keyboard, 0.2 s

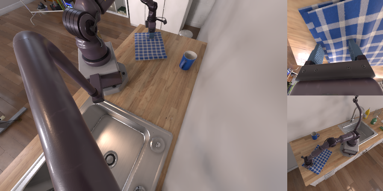R 62 490 825, 0 100 1, 7 1 -100, 71. Camera 506, 0 90 45, 100 0 0

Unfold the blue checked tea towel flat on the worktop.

-
